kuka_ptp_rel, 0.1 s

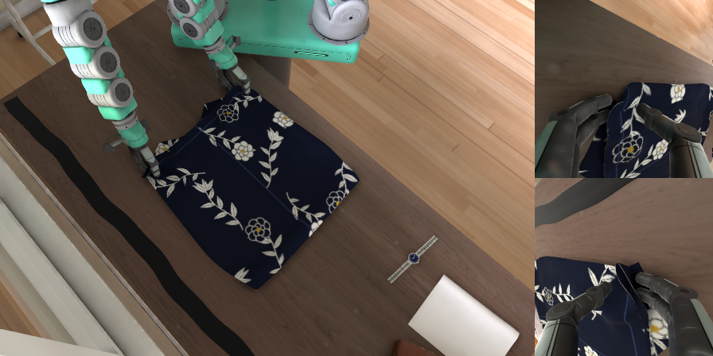R joints 16 10 18 33 -20 2 113, 567 -259 788, 39 31 -87, -56 -67 -49, 32, tips 0 -25 145, 12 24 147, -12 23 146. L joints -74 10 13 32 -56 20 -11, 276 -56 788, 22 45 -87, 47 73 50, 32, tips 0 26 146, 12 -24 147, -12 -23 147. Camera 1065 94 1878, -42 -3 -91, -11 99 2

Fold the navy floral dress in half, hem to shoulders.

R: PTP_REL {A1 0.50, A2 -0.05, A3 0.05, A4 0.05, A5 -0.19, A6 0.06, A7 -0.24}
R: GRIP(32.1)
L: PTP_REL {A1 -0.28, A2 0.01, A3 0.53, A4 -0.20, A5 0.16, A6 0.26, A7 -0.57}
L: GRIP(32.4)
